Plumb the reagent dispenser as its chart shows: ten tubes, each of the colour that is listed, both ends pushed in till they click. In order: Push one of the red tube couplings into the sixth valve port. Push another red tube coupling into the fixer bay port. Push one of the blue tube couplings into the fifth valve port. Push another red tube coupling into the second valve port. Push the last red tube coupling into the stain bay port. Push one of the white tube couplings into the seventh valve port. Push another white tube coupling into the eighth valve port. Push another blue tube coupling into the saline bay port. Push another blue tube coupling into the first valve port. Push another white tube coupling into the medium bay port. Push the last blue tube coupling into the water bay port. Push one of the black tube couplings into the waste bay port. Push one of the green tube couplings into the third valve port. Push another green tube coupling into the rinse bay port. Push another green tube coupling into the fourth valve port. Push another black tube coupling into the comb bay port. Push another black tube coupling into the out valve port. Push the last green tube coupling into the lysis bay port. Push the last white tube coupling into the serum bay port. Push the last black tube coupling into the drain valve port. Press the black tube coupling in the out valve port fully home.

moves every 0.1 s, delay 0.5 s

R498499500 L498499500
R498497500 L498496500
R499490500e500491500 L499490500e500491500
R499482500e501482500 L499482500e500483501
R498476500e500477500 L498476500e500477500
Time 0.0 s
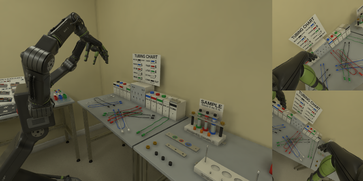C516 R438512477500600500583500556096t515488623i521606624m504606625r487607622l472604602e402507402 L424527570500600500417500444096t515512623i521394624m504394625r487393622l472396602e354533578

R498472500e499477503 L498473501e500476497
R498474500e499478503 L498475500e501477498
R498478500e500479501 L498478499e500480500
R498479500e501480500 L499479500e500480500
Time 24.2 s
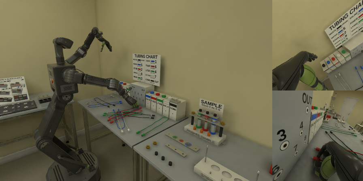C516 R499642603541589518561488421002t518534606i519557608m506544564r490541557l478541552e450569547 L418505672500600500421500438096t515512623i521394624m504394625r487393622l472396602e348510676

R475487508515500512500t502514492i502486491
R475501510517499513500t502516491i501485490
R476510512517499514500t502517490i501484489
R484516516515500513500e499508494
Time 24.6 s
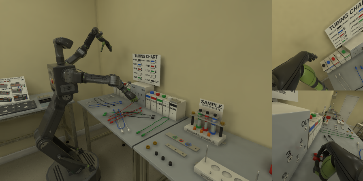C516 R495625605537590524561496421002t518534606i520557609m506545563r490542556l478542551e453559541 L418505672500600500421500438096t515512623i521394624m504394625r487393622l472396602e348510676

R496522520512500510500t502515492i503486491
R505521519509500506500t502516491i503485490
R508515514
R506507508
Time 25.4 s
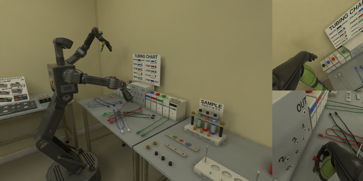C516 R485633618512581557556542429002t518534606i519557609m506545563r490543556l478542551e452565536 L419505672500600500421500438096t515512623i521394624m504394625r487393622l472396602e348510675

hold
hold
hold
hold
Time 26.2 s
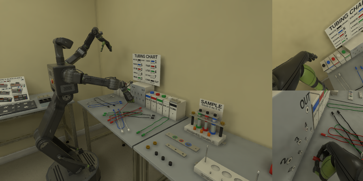C516 R486634619511581557556542429002t518534606i519557609m506545563r490543556l478542551e452565537 L418505672500600500421500438096t515512623i521394624m504394625r487393622l472396602e348510675

R512500511498499503500
R510499508
R508498506
R506498504
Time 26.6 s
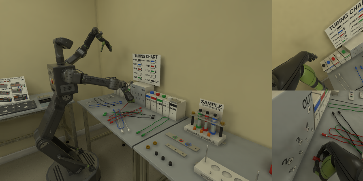C516 R488634620510582556556542428002t518534606i519557609m506545563r490543556l478542551e452565540 L418505672500600500421500438096t515512623i521394624m504394625r487393622l472396602e348510675

R504498504
R502499503
R502499503i501491495
R502498503t502510495i501489494
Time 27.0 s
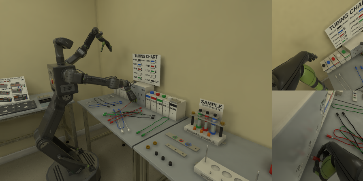C516 R493635624507584554555542428002t518534606i519557609m506545563r490543556l478542551e451566546 L419505672500600500421500438096t515512623i521394624m504394625r487393622l472396602e348510675

R502497503t503512494i502488493
R501497503t503514493i503486492
R501497503t503515492i502485490
Rt503516491i500483488
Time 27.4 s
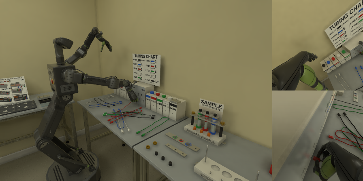C516 R495635625507584554555542428002t517534606i519557609m506545563r490543556l478542551e451566548 L418505672500600500421500438096t515512623i521394624m504394625r487393622l472396602e348510675

Rt504516491
hold
hold
R500497502
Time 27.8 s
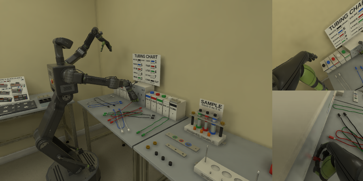C516 R495634626507584554555542428001t517535606i519557609m506545563r490543556l478542551e451566548 L418505671500600500421500439096t515512623i521394624m504394625r487393622l472396602e348510675

R501496502t504517491
R503495504
R505495505
R505497505
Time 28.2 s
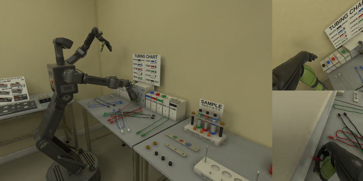C516 R495634626507584554555542428001t517535606i519557609m506545563r490543556l478542551e451566549 L418505672500600500421500438096t515512623i521394624m504394625r487393622l472396602e348510675

hold
hold
hold
hold
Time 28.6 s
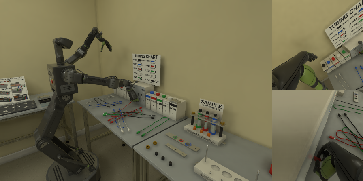C516 R496634626506584554555542428001t516535606i519557609m506545563r490543556l478542551e450566549 L418505671500600500421500438096t515512623i521394624m504394625r487393622l472396602e348510675

R500498501
R499498500
R498498499
R497498498
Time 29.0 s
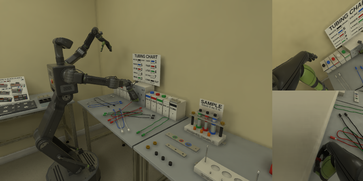C516 R496634627507584554555542428001t516535606i519557609m506545563r490543556l478542551e450566550 L418505672500600500421500438096t515512623i521394624m504394625r487393622l472396602e348510675

R497498498e500496499
R497498498t505512493i503486490
Rt504510495i502488492
Rt504512494i503487492
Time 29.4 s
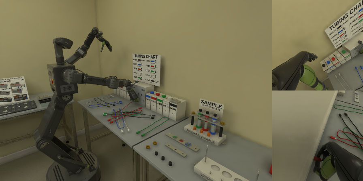C516 R496634627507584554555542428001t517535606i519557609m506545563r490543556l478542551e450566549 L419505672499600500421500438096t515512623i521394624m504394625r487393622l472396602e348510675

Rt503514493i503486491
Rt502511495i502488493
R500497500t501504498i501496498
R501497501t500499500i500501500
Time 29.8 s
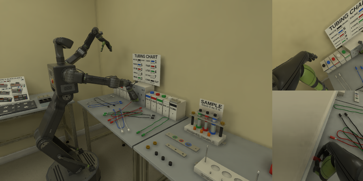C516 R496634626507584555555542428001t518534607i518557609m506545563r490543556l478542551e451565549 L418505672500600500421500438096t515512623i521394624m504394625r487393622l472396602e348510676

R501497501t500496501i500504500
R500498501t500494501i499505499
Rt499490500i499513499m500499505r500498504l500498504
Rt499493500i499510499m500498507r500499503l500499503
R498495496t499497499i500506499m500499508r500498507l501498505
R497491492t499500499m500500506r500499504l501500503
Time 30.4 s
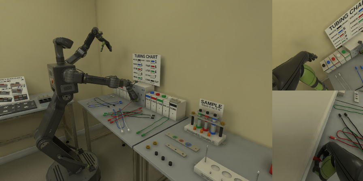C516 R496634626507584554555542428003t519533607i518558609m506545563r490543556l478542551e451565549 L418505672500600500421500438096t515512623i521394624m504394625r487393622l472396602e348510676

R492487487501500498500i500499500m500501504r500500504l500500503
R487486484502501497500r500500502l500500502
R488489486502501497500m500500501r500500502
R492493491502501498500m500500501r500500502l500500501
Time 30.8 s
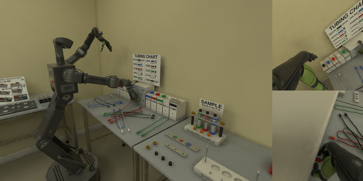C516 R496634627507584554555542428017t518524607i517570608m506543568r490542559l478541554e451565549 L418505672500600500421500438096t515512623i521394624m504394625r487393622l472396602e348510676

Rr500500502l500500501
Rr500499501
R498499500
Rl501499501
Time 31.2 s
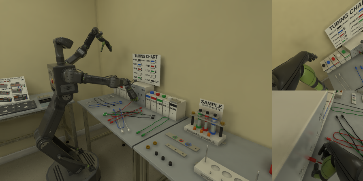C516 R493629621510582556556542428017t517525606i517569608m506544573r490541564l478540558e452563540 L418505672500600500421500438096t515512623i521394624m504394625r487393622l472396602e348510676

hold
R499497500
R499490499
R499482496499500499500
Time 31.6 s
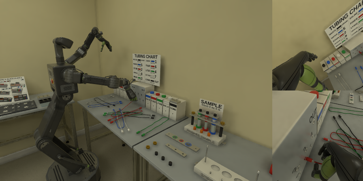C516 R492628620511581557556542429017t517525606i517569608m506544574r490540566l478540559e452563538 L418505672500600500421500438096t515512623i521394624m504394625r487393622l472396602e348510676

R501476485496501497500
R502477475493501494500e502485486
R504488466489502492500e501489486
R505501462487503490500e500495487
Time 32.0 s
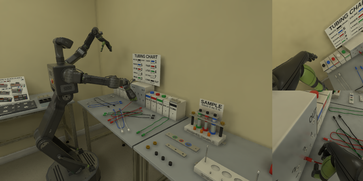C516 R492627620511582557556542429017t517525606i517569608m506544574r490540566l479539560e453562538 L418505672500600500421500438096t515512623i521394624m504394625r487393622l472396602e348510676

R506510461486503490500
R507515463486502490500
R509521469488502491500
R510526476490502493500
